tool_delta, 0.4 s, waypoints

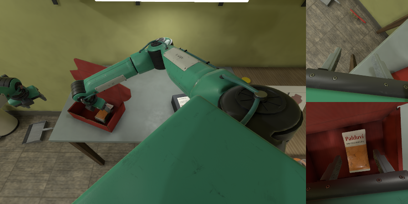R -282 653 428, 9 97 22, 93 0 -37, 72. L -617 601 432, -22 93 30, 80 0 60, 70. Base. Head -43 54. Camera 731, 0 81 59, 100 0 0

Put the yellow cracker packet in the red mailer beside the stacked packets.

R532528415500500500500 L500500499 B500500500 E503499
